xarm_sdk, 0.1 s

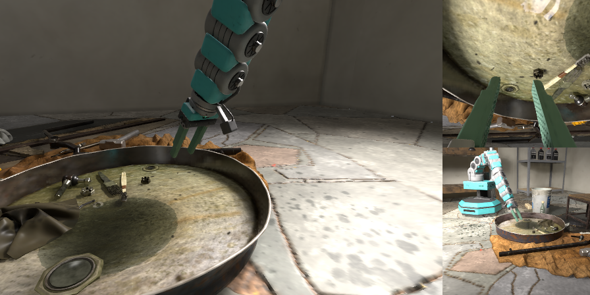R 497 619 126, 17 52 -83, -93 36 4, 40. Camera 21 289 307, 87 41 -29, 43 -90 1
arm.set_servo_cartesian([497.4, 619.4, 126.3, 177.3, 33.4, -112.7])
arm.set_gripper_position(425)

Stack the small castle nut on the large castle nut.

arm.set_servo_cartesian([481.9, 665.1, 108.5, 179.4, 36.4, -106.6])
